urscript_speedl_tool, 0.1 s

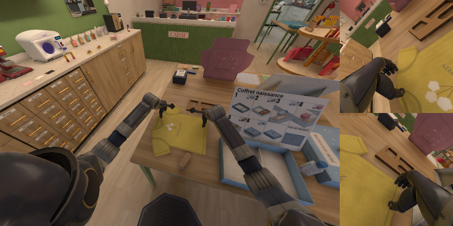R 220 584 455, 0 100 0, 27 0 96, 54, tips 15 12 124, 21 81 125, 4 81 125, -12 82 122, -28 84 109. L -47 579 526, 0 100 0, -26 0 -96, 54, tips 15 -12 124, 21 -82 125, 4 -81 125, -12 -82 122, -28 -84 109. Base. Head 14 48. Camera 620, 0 74 67, 100 0 0

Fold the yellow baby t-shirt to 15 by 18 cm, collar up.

speedl(in_tool([-0.005, 0.011, 0.025, 0.00, 0.00, 0.00]), a=5) # right
rq_move(111) # right
set_thumb([0.000, 0.000, 0.000]) # right
set_index([0.000, 0.000, 0.000]) # right
set_middle([0.000, 0.000, 0.000]) # right
set_ring([0.000, 0.000, 0.000]) # right
set_little([0.000, 0.000, 0.000]) # right
speedl(in_tool([0.004, -0.012, 0.034, 0.00, 0.00, 0.00]), a=5) # left
rq_move(111) # left
set_thumb([0.000, 0.000, 0.000]) # left
set_index([0.000, 0.000, 0.000]) # left
set_middle([0.000, 0.000, 0.000]) # left
set_ring([0.000, 0.000, 0.000]) # left
set_little([0.000, 0.000, 0.000]) # left
set_base([0.000, 0.000, 0.00])
set_head([0.00, 0.00])
